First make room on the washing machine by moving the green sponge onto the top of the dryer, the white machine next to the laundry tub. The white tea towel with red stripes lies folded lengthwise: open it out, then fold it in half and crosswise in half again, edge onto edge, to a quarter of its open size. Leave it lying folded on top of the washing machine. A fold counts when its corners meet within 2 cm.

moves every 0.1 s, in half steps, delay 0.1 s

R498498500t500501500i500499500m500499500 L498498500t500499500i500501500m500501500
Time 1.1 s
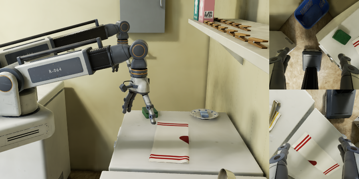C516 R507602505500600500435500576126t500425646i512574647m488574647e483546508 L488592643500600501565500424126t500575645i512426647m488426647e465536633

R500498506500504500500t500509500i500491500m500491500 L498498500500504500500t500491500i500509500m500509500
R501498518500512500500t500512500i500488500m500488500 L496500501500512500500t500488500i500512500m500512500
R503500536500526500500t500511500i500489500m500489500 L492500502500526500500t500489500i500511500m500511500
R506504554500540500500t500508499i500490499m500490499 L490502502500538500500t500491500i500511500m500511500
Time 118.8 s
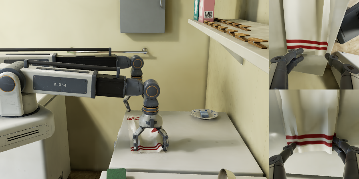C516 R519641517499600500600501506101t500441646i512559647m488560647e494577517 L506632604499600500400499491057t500538645i512463647m488464647e481571601

R494498500t500495499i500501499
Ri500499500m500503500
R496498501m500499500
Rm500497501
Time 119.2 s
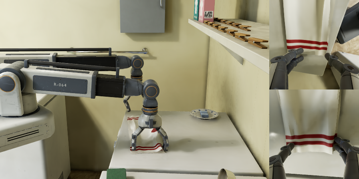C516 R518641517499600500600501506111t500436645i512563646m488565646e493578517 L506632604499600500400499491057t500538645i512463647m488464647e481571601

Ri500499500
Rm500497500
Rt500503501i500498501m500497501
Rt500508502i500495501m500495501
Rt500509502i500494501m500495501
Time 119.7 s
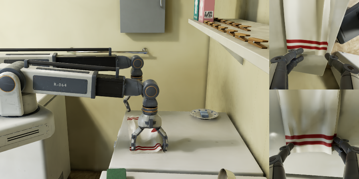C516 R518641517499600500600501506108t500436645i512562647m488562647e493578517 L506632604499600500400499491057t500538645i512463647m488464647e481571601

hold
hold
Ri500498500m500498500
Rt500502500i500499500
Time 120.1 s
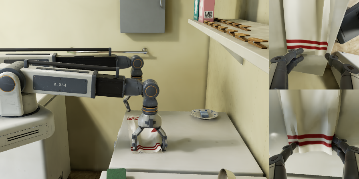C516 R518641517499600500600501506097t500443647i512556647m488558647e493577517 L506632604499600500400499491057t500538645i512463647m488464647e481571601

Rm500499500
hold
Rt500500499 L498496500500502500500t500496500i500504500m500504500
R498492500i500500499 L498496500500506500500t500495500i500505500m500505500
R498482500t500499499 L496494499500510498500t500495500
R498468500 L494494500499520496500t500495500i500505500m500505500
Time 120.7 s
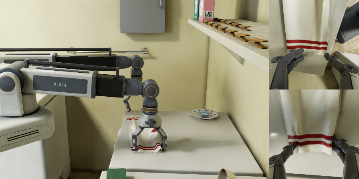C516 R518641517499600500600501506096t500443646i512556647m488557647e493577517 L506632604499600500400499493052t500535645i512466647m488466647e481571601

R499458502500504500500t500495500i500505500m500503499 L492492500497530495500t500495500i500505500m500505500
R501456518500512500500t500495500i500506500m500505499 L492492500496540493500t500499500i500501500m500501500
R503462536500522500500t500505500i500495500m500497499 L492492500496548491500t500496499i500503499m500503499
R505470561500534498500t500514500i500488500m500488500 L490494501496558491500t500498500i500502500m500502500
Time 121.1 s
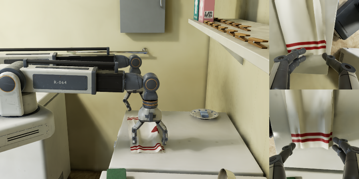C516 R518634519499600500600501502103t500439646i512559647m488559647e493571518 L505631604503600498401503513042t500530645i512471647m488471647e478570602

R508476580500546500500t500514500 L490496501495564489500t500497500i500503500m500503500
R509480593500554500500t500509500i500488500m500487500 L492498500495568489500t500495499i500504499m500504499
R510482595500556500500i500488500m500488500 L491498498495570489500t500501500i500499500m500499500
R509482593502556500500t500502500i500488500m500488500 L491498496495572489500t500501500i500500501m500499500
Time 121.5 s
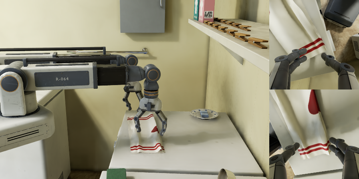C516 R520629534499600499596501472078t500452646i512547647m488547647e495567531 L503631604508599493417511555036t500527645i512473646m488473646e474570604

R509482593502556500500t500504500i500488500m500488500 L491498498495570489500i500499501m500499501
R509484593500556500500t500507500i500488500m500488500 L493498498495568489500
R509486593500554500500t500509500i500495500m500494500 L493498498495564489500
R507492591502552500500t500511500i500495500m500495500 L493498496496552491500
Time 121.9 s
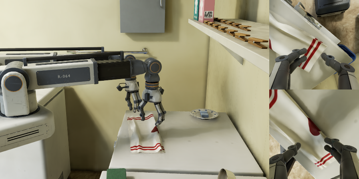C516 R522626553499600500577500436060t500456646i512533647m488534647e498565547 L502631603510598485455518588038t500528645i512473647m488473647e471570608

R504500590501550498500t500512500i500496500m500496500 L494498493497540495500
R502508588500546498500t500501500m500497500 L496500493497526497500
R500512589500544500500t500504499i500493499m500493499 L496500493498516499500
R499514587502544500500i500499500m500499500 L496500491500510498500
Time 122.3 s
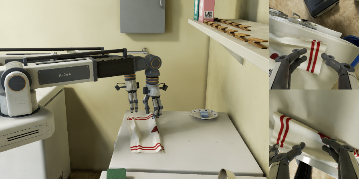C516 R524627575500600499546499411044t500467646i512528647m488528647e501566567 L501631602509597479486522596037t500528645i512473647m488473647e471571609

R499514585502544500500t500506499i500498499m500498499 L496500491500510498500
R500514582502542500500t500503500i500502500m500502500 L496500491500510498500
R501514576500540500500t500501500i500499500m500499500 L498500492500510498500
R498510558500530500500t500501501i500502501m500501501 L498500492500508498500
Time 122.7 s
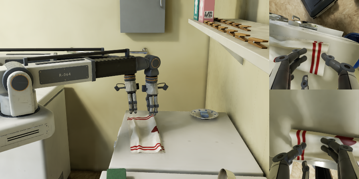C516 R524630591500600500520500402037t500471645i512525646m488526646e502568579 L501631600508597478492523597037t500528645i512473647m488473647e471572608

R497504538502520500500
R498500517502510500500i500501500
L498496499
hold
